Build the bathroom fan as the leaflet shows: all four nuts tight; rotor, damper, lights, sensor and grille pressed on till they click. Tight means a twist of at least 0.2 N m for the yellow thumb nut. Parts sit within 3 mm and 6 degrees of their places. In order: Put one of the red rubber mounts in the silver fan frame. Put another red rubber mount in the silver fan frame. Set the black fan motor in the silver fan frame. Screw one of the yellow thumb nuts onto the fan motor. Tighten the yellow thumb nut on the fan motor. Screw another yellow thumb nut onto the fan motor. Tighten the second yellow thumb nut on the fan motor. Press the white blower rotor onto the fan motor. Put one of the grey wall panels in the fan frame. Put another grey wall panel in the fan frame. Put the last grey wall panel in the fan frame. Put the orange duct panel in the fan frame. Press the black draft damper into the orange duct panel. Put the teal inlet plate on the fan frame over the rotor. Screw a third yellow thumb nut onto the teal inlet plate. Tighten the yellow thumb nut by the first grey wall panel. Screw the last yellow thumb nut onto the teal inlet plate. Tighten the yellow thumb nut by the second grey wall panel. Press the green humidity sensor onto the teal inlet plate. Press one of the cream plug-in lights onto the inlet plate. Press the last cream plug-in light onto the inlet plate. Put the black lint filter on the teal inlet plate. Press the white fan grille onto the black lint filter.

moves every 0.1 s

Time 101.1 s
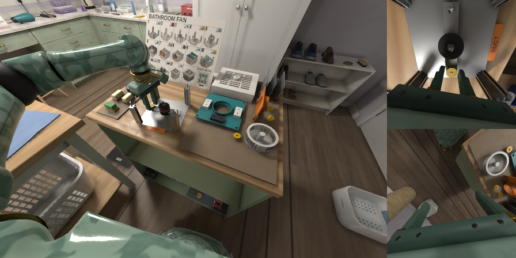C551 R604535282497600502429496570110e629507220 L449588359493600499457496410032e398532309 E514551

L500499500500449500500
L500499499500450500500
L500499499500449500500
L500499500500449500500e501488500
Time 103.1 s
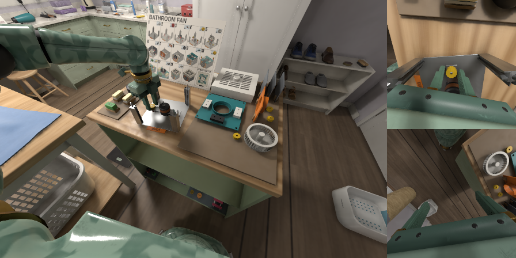C551 R604535282497600502429496570110e629508220 L456589355508600500557496582032e402517309 E514551

L500500500500508500500
L500500499500516500503
L500500499500520500500
L500500499500519500496
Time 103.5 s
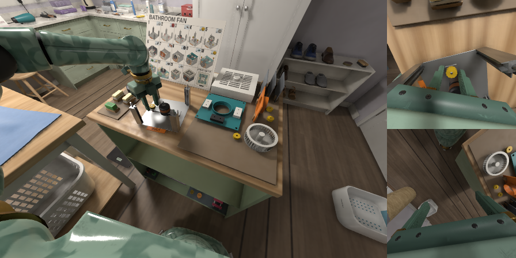C551 R604535282497600502429496570110e629508220 L456589354507600499571496570035e401518309 E514551

L500499500500513500500
hold
hold
L500500499500500500469
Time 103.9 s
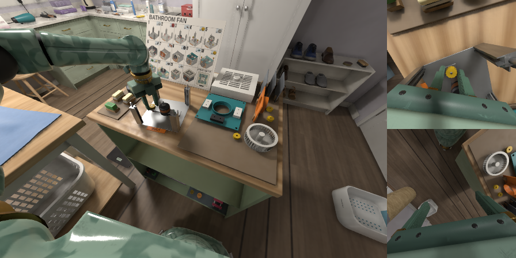C551 R604535282497600502429496570110e629508220 L455589354507600498579496562024e401519309 E514551

hold
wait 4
L500500499500502500500
L500499499500506500500
L500499500500510500500
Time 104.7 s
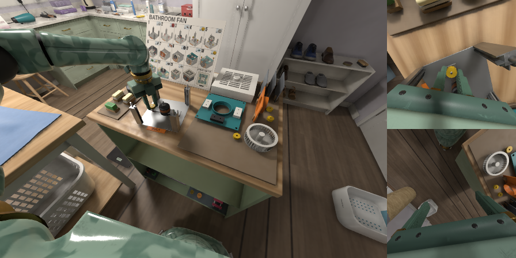C551 R604536282497600502429496570110e629508220 L455589354507600498581496559024e401519309 E514551

L500500500500513500500
L500500500500512500500
L500500500500509500500
hold
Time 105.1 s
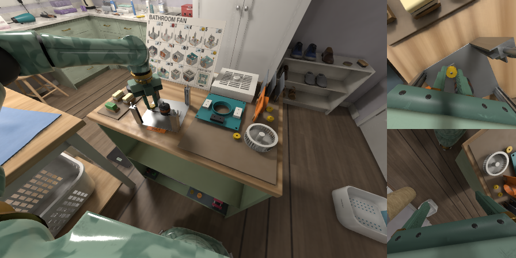C551 R604535282497600502429496570110e629508220 L455589354507600497589496546024e401520309 E514551

hold
L500500499500505500500
L500500499500509500500
L499500499500511500500
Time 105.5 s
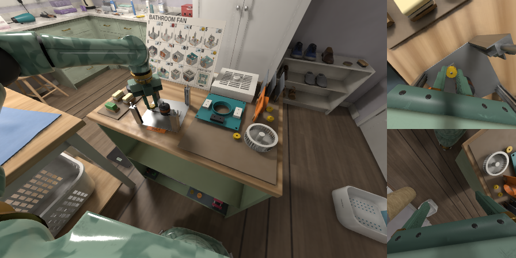C551 R604535282497600502429496570110e629508220 L455589353506600496591496540024e401521309 E514551

L499500499500510500500
L499500499500507500500
hold
hold
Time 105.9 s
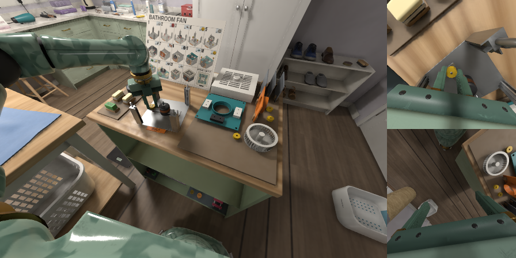C551 R604536282497600502429496570110e629508220 L454589353506600496595496532024e400521309 E514551

L499500499500501500514
L499500499500501500508
hold
hold
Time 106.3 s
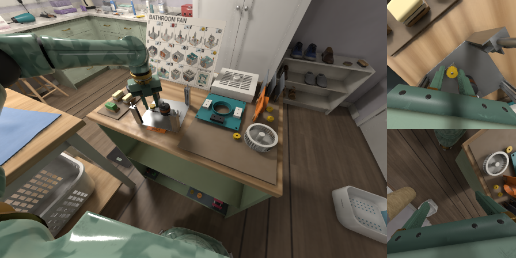C551 R604535282497600502429496570110e629508220 L454589353506600496595496532032e400521309 E514551

hold
hold
L500496500
L500492500
L500485500
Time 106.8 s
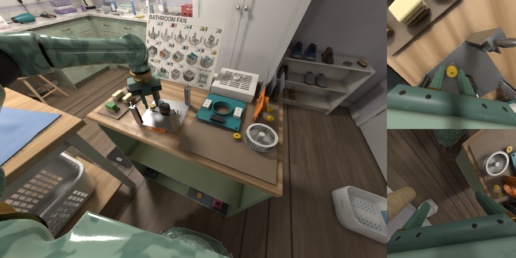C551 R604535282497600502429496570110e629508220 L454588353506600496595496531032e400521309 E514551

L499480499
L499472500500502500500
L501468500500505500500
L501466500500510500500
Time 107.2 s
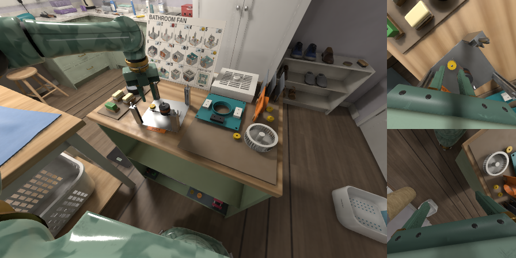C551 R604535282497600502429496570110e629508220 L454577353506600496596495528032e400516308 E514551

L499468499500514500500
L500469499500517500500
L503470498500517500500
L507474497499517500500
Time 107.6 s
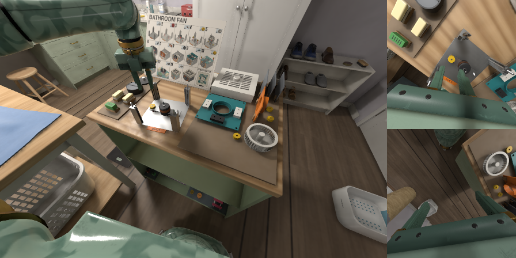C551 R604535282497600502429496570110e629508220 L453564353505600495600495506032e400511307 E514551

L512478495499517500500
L522484490500517501500
L533489484500516500500
L539494481500515500500
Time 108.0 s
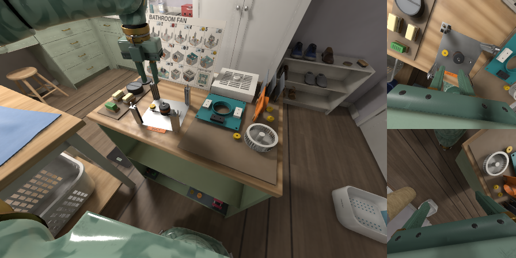C551 R604535282497600502429496570110e629508220 L461557349503600493598495481032e405508308 E514551

L541498481500514500500
L541500480500514500500
L540500480500513500500
L540499480500513500500
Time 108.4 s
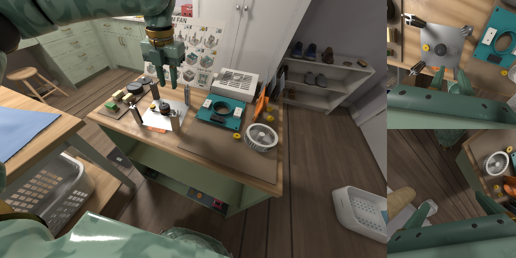C551 R604535282497600502429496570110e629508220 L475557342502600493593496464032e415506311 E514551

L540499480500514499500
L540500481500514499500
L539501482500514500500
L540501482500513500500
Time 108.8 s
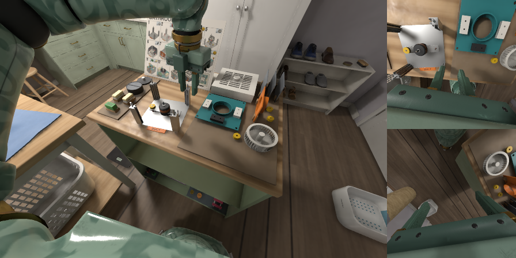C551 R604535282497600502429496570110e629508220 L494557334500600493583496444032e428505314 E514551

L541500481500513499500
L541499481500514499500
L540499481500514500500
L539500480500514500500
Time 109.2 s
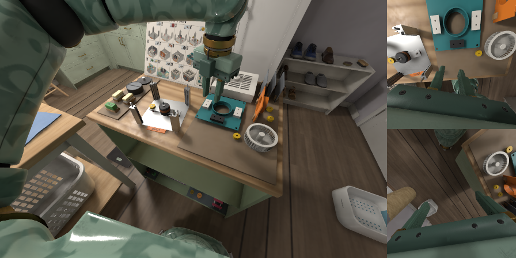C551 R604535282497600502429496570110e629508220 L510557326498600493570496428032e443505315 E514551

L539501480500514499500
L538505482500514499500
L537511484500515499500
L532521486500512500500
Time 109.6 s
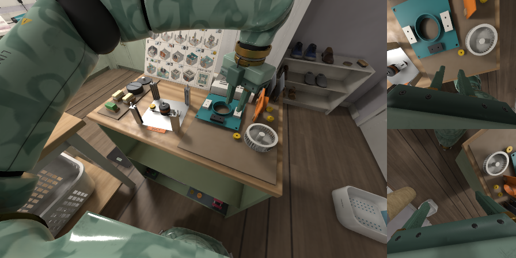C551 R604535282497600502429496570110e629508220 L524558320497600493555495417032e458508313 E514551

L525530489500507500500
L514536493501503499500
L505537497
L500531499
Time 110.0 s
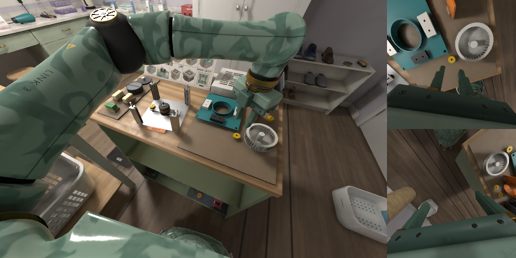C551 R604536282497600502429496570110e629508220 L533573316497600493547496412032e465517313 E514551

L499525500
L500517500
L500510500
L500504500500500500500
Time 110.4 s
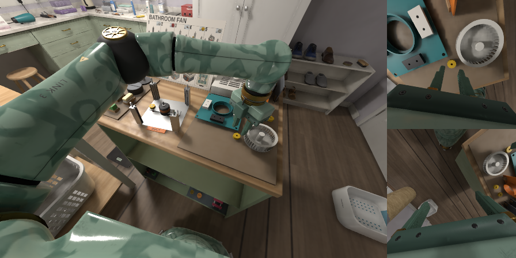C551 R604535282497600502429496570110e629508220 L533581316497600493547496412032e465522314 E514551

hold
hold
L499502499
L499505498
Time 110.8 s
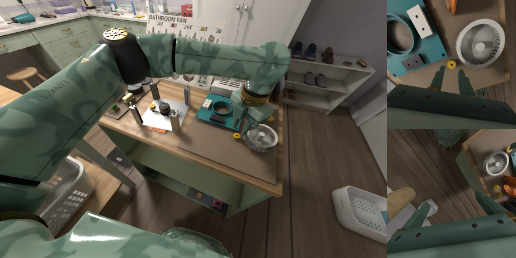C551 R604536282497600502429496570110e629508220 L533582316497600493547496412032e465522314 E514551

L499508498
L499511499
L498512499
L499512499
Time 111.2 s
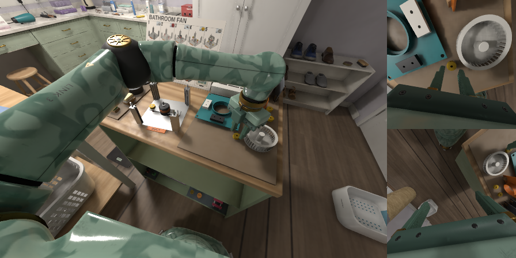C551 R604536282497600502429496570110e629508220 L533586316497600493547496412032e464525315 E514551

L500512499
L500511499
L500509500
L500507500
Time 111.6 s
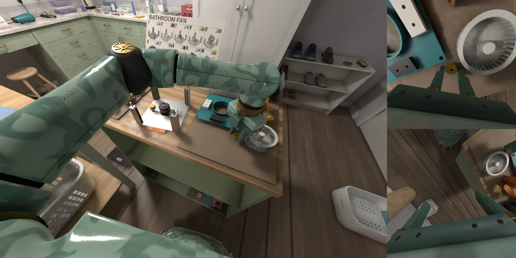C551 R604536282497600502429496570110e629508220 L533591316497600493547496412032e465528315 E514551

hold
hold
hold
L499499500500500500493
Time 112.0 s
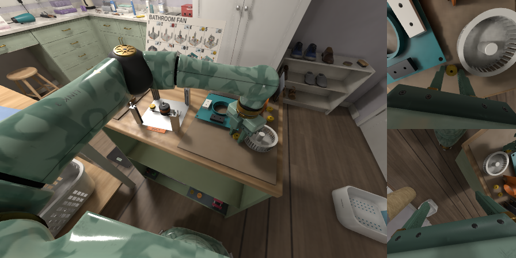C551 R604535282497600502429496570110e629508220 L533592316497600493547496412032e465529315 E514551

hold
L500500499500500500493
hold
hold
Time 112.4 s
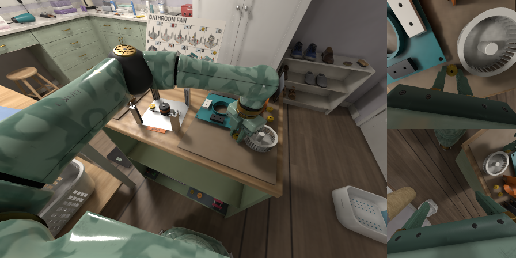C551 R604536282497600502429496570110e629508220 L533592316497600493547496412025e465529315 E514551

hold
L499496500
L499491500
L499485501
L499479500500499500500
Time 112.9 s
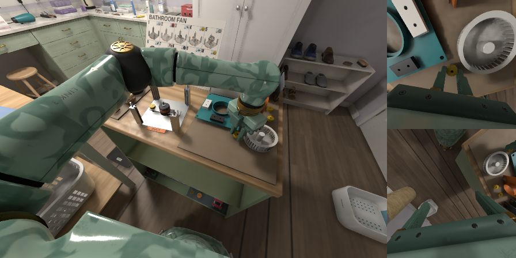C551 R604536282497600502429496570110e629508220 L533589316497600493547496412025e464527315 E514551

L497474501500496500500
L494473501500493500500
L492475503500487500500
L491477504500483500500
